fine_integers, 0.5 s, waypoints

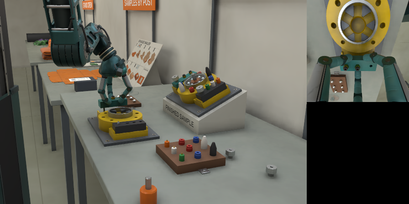R 173 365 83, 0 4 -100, -98 17 1, 40, tips 0 -25 149, 21 12 149, -32 18 152. Base. Camera 294 -811 400, 2 96 -27, 100 -2 0
17330,36550,8297,-20035,23883,432,4030,0,-2475,14902,2071,1196,14861,-3177,1835,15196,0,0,0

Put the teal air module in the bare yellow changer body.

17250,36496,7160,-20033,23875,445,2526,0,-1779,14618,936,479,14300,-746,358,14138,-1,0,3
